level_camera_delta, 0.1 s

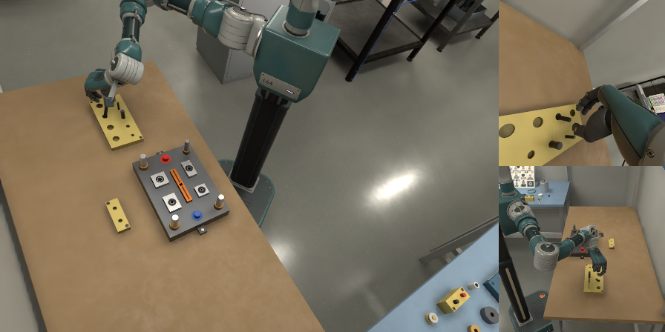R -294 884 794, 4 97 23, -98 -1 18, 24, tips 15 27 124, 23 66 125, 6 66 125, -10 40 66, -21 39 60. Base. Camera 980, 18 81 55, 98 -21 0

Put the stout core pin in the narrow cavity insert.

R501505503482499503498t500501500i500500500m500500500r500500500l501500500 B500500500
